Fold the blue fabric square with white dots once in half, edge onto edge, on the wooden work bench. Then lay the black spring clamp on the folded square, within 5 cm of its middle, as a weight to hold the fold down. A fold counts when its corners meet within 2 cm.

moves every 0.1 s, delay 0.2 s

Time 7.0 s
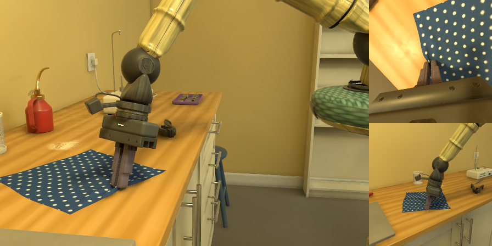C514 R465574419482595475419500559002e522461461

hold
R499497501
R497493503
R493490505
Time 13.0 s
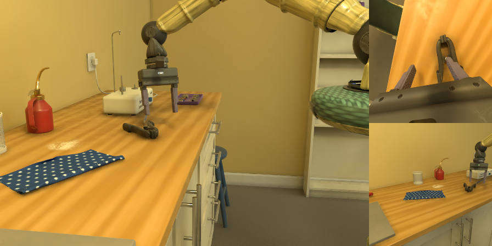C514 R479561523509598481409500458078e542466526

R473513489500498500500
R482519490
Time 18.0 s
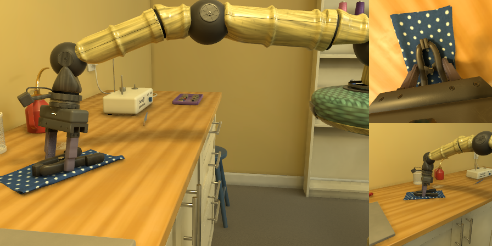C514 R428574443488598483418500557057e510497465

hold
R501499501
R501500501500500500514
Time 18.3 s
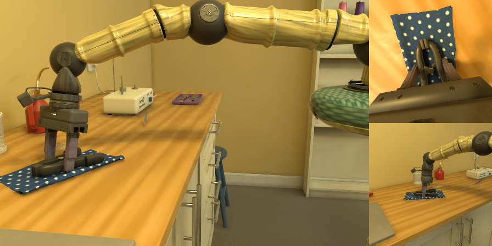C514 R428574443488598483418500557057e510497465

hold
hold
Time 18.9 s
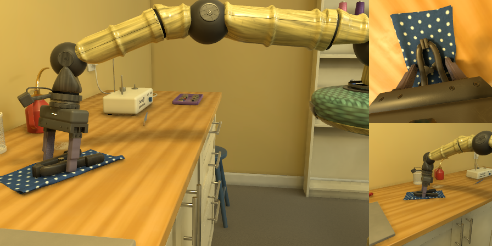C514 R428574443488598483418500557071e510497466

R510466504
R516459505
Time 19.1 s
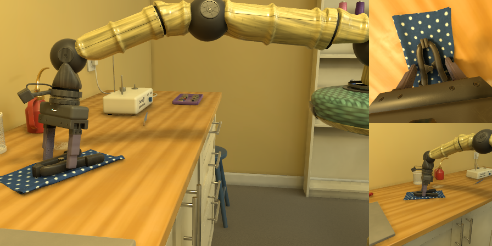C514 R429569444488598483418500557071e511492467

R522456505
R526458505
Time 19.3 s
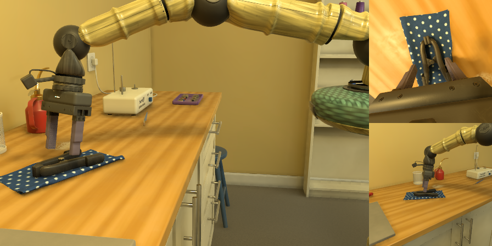C514 R432560445488598483418500557071e513481470

R522467503
R515479502
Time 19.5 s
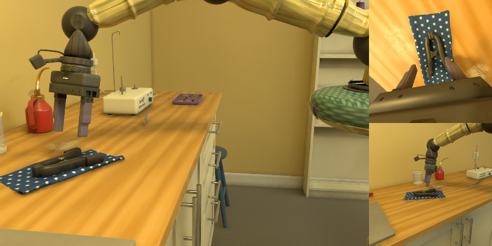C514 R438551446488598483418500557071e518469472

R507490501
R502497500
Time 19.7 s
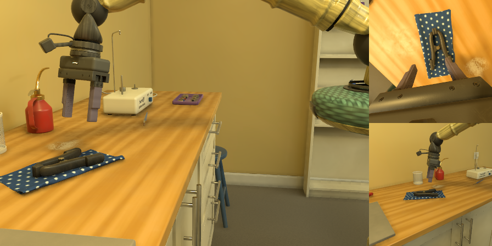C514 R441546447488598483418500557071e521463474

hold
hold
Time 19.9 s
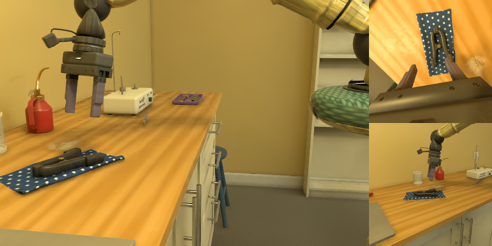C514 R442545447488598483418500557071e521462474

hold
hold
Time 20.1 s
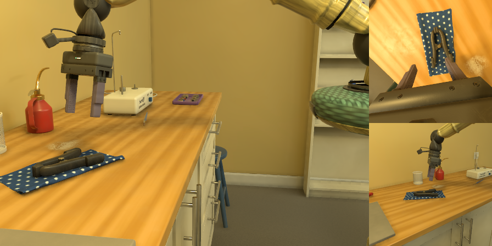C514 R442545447488598483418500557071e521463474

hold
hold
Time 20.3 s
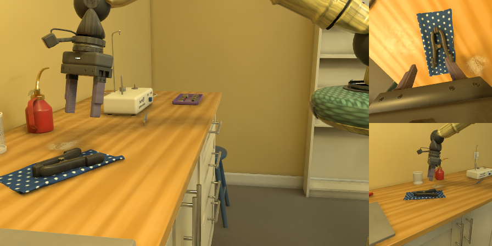C514 R442545447488598483418500557071e521463474

hold
hold
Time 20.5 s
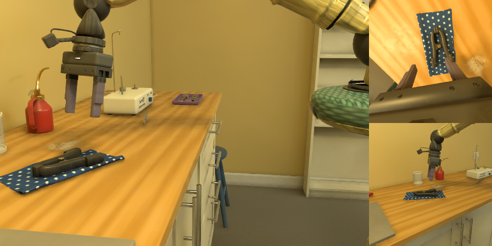C514 R442545447488598483417500557071e521463474

hold
hold
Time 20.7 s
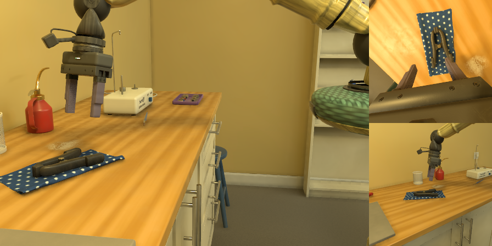C514 R442545447488598483417500557071e521463474

done
